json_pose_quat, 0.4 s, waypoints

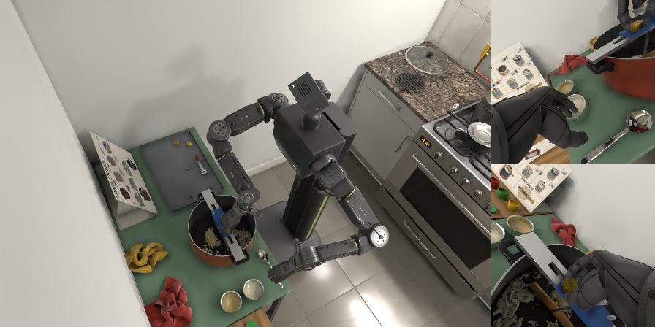R 467 125 175, 0 0 -100, 99 15 0, 16, tips 7 24 103, 22 52 105, 2 53 105, -8 36 47, -19 35 43. L 371 357 123, 0 -24 -97, -100 0 0, 35, tips 13 -15 105, 18 -63 105, 3 -63 105, -10 -64 102, -24 -66 92. Base. Camera 820 721 1620, -33 -49 -81, -88 48 6
{"right": {"position": [0.467, 0.125, 0.175], "rotation": [0.001, 0.653, 0.757, -0.001], "gripper": 0.016, "thumb": [0.007, 0.024, 0.103], "index": [0.022, 0.052, 0.105], "middle": [0.002, 0.053, 0.105], "ring": [-0.008, 0.036, 0.047], "little": [-0.019, 0.035, 0.043]}, "left": {"position": [0.371, 0.357, 0.123], "rotation": [0.087, 0.701, -0.703, 0.084], "gripper": 0.035, "thumb": [0.013, -0.015, 0.105], "index": [0.018, -0.063, 0.105], "middle": [0.003, -0.063, 0.105], "ring": [-0.010, -0.064, 0.102], "little": [-0.024, -0.066, 0.092]}, "base": [0.000, 0.000, 0.000]}

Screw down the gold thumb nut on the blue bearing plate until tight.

{"right": {"rotation": [0.001, 0.676, 0.737, -0.001], "gripper": 0.002, "thumb": [0.020, 0.053, 0.091], "index": [0.018, 0.037, 0.099], "middle": [0.004, 0.037, 0.098], "ring": [-0.008, 0.036, 0.046], "little": [-0.018, 0.034, 0.044]}, "left": {"gripper": 0.036, "thumb": [0.013, -0.015, 0.104], "index": [0.018, -0.062, 0.105], "ring": [-0.010, -0.063, 0.102]}}
